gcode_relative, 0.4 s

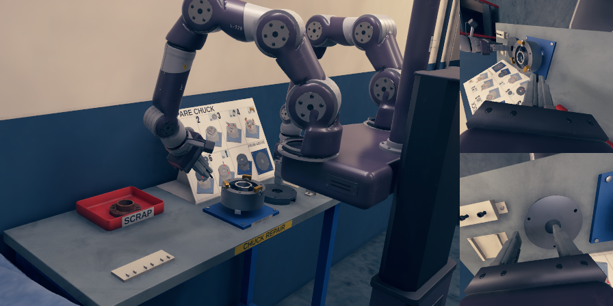R 388 -207 58, 0 0 -100, -3 100 0, 66. L 373 186 173, 1 -71 -70, -2 70 -71, 4. Base. Camera -486 1050 616, 64 -71 -30, -73 -68 7

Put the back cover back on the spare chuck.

T1 G91 G1 X1.0 Y-0.2 Z-12.6
T2 G91 G1 X0.1 Y1.1 Z-0.4 A0.0 B0.0 C0.0 S0.3
